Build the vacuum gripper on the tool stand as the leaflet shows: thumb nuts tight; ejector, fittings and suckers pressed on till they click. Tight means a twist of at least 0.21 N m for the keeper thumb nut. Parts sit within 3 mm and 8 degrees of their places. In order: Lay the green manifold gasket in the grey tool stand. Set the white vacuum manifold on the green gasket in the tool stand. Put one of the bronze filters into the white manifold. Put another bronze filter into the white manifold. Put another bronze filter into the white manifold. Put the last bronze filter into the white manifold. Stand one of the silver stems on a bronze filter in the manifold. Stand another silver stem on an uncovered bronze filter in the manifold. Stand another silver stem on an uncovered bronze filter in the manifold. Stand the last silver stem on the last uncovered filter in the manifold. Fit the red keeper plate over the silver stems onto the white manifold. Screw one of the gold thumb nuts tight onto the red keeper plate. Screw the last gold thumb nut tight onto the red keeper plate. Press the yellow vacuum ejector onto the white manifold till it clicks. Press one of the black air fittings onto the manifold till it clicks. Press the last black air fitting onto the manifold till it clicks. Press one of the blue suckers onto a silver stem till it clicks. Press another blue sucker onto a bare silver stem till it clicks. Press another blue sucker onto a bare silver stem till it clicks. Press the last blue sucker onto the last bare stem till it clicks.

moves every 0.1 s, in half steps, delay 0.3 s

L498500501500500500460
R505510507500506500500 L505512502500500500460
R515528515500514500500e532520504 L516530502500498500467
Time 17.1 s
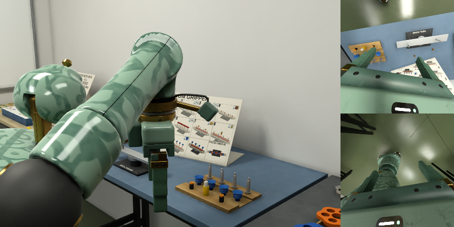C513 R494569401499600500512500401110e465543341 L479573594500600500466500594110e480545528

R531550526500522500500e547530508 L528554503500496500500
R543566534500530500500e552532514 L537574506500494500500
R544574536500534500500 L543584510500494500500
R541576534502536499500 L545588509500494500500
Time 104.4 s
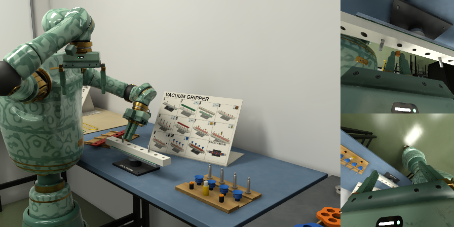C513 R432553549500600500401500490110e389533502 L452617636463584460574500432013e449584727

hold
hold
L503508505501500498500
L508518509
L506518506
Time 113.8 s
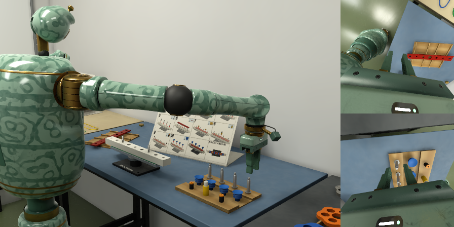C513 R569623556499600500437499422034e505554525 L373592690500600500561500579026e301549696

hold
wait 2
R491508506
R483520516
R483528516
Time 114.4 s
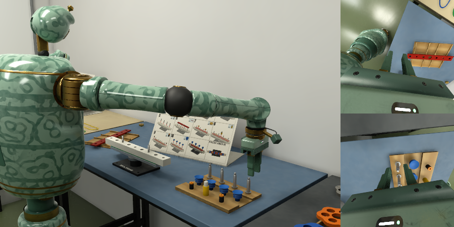C513 R570625556500600500437500422034e505555526 L373592690500600500561500579026e301549696

R487530513
R493534508
R497536501
R498532499
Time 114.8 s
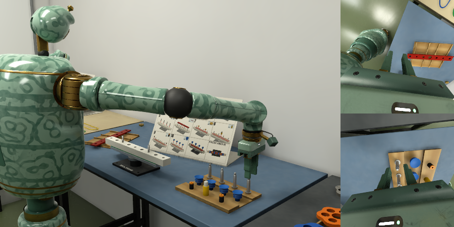C513 R567629558500600500437500422034e505556525 L373592690500600500561500579026e301549696

R500524500
R500514500
R500508500
hold
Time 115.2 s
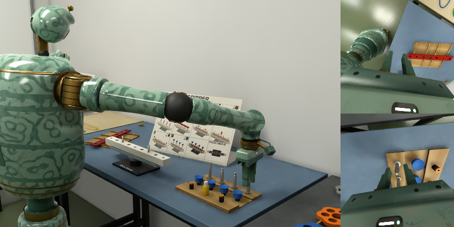C513 R566636559500600500437500422034e505560527 L373592690500600500561500579026e301549696

hold
R498498499500500500466
hold
hold
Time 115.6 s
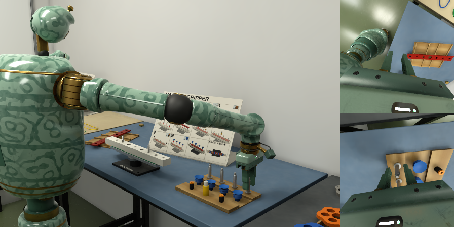C513 R567639559500600500437500422034e505561528 L373592690500600500561500579026e301549696

hold
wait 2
R500476500
R494454499
R475446499
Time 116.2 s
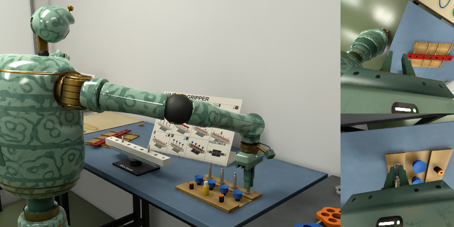C513 R566639559500600500437500422011e505561528 L373592690500600500561500579026e301549696

R452446499
R427448500
R407452502
R399456509
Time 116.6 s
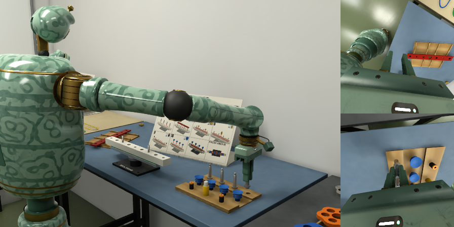C513 R564631559500600500437500422011e504556522 L373592690500600500561500579026e301549696

R398458518
R401462529
R404466538
R406468546
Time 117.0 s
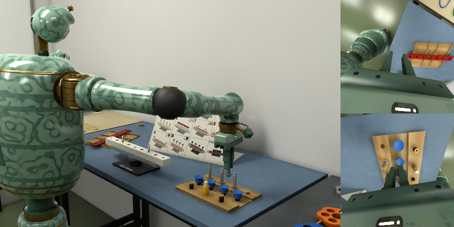C513 R546620560501600500437501422011e498551506 L373592690500600500561500579026e301549696

R406470551
R407472553
R409472554
R413476562e525484541
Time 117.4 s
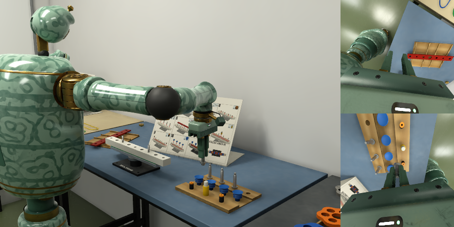C513 R525612568501600500437501422011e495550501 L373592690500600500561500579026e301549696

R419482572e531486561
R428488580e535492582
R435496584
R445512579
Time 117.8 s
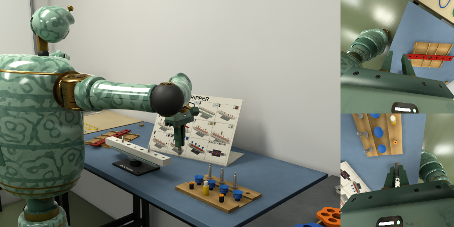C513 R505606580501600500437500422011e498548508 L373592690500600500561500579026e301549696

R457526567
R476534539
R492536514
R499526502
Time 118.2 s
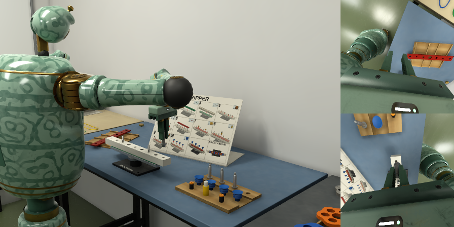C513 R491606597500600499437500422011e505547526 L373592690500600500561500579026e301549696

R500512500
hold
hold
R498500499
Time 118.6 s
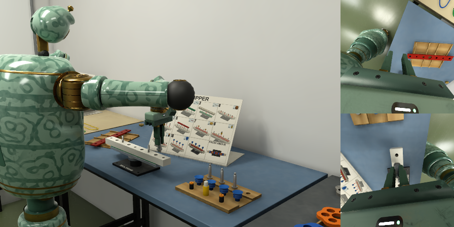C513 R488613603500600500437500422011e506551532 L373592690500600500561500579026e301549696

hold
hold
R489506510
R479512520
R480514518
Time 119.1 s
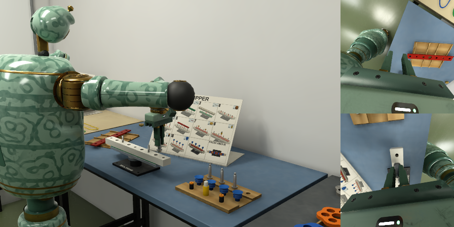C513 R488613603500600500437500422011e506551532 L373592690500600500561500579026e301549696

R488516512
R495516504
R498514499
R500508500
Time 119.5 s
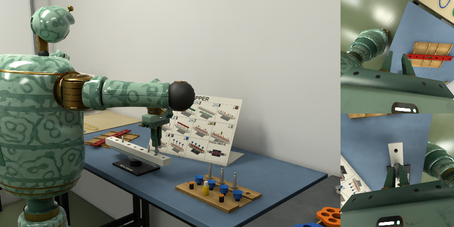C513 R485616606500600500437500422011e507553537 L373592691500600500561500579026e301549696

R500504500
hold
hold
hold
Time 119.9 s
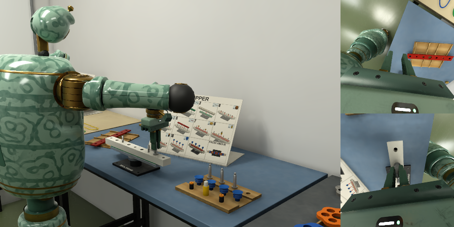C513 R484619606500600500437500422011e507554538 L373592690500600500561500579026e301549696

R498498499500500500517
hold
hold
hold
hold
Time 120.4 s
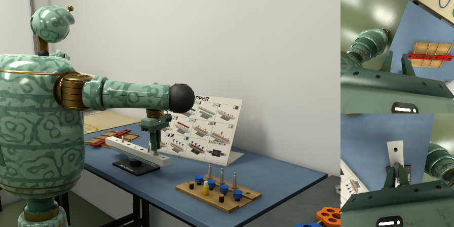C513 R484619606500600500437500422019e507554538 L373592690500600500561500579026e301549696

hold
R500478500
R501456498500500500506
R505446496
R515444490500502500500
R537446481500504500500
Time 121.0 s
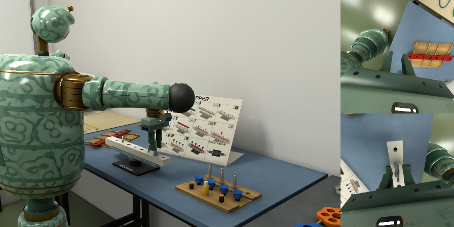C513 R484617606500600500437500422028e507553537 L373592690500600500561500579026e301549696

R559450468500506500500
R574458458500508500500
R581466455500510500500
R586482454500508500500
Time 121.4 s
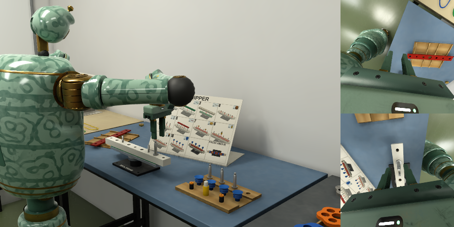C513 R488605604500600500436500423034e506547533 L373592690500600500561500579026e301549696

R589496453498508499500
R590510452498508499500
R590516452498508499500
R590520452498510499500
